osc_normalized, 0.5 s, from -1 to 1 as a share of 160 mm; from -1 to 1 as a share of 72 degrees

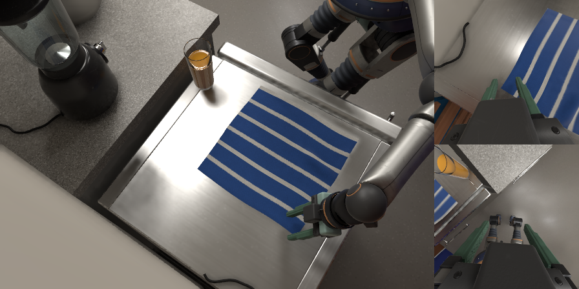R 410 16 256, 0 0 -100, 0 -100 0, 80. L 425 674 41, 46 -11 -88, -22 -98 1, 40. Camera 550 845 941, 0 -41 -91, -98 19 -9

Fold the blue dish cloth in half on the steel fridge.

[0.000, 0.000, 0.000, 0.000, 0.000, 0.000, -1.00, 0.067, 0.035, -0.106, -0.004, -0.016, 0.035, 0.00]
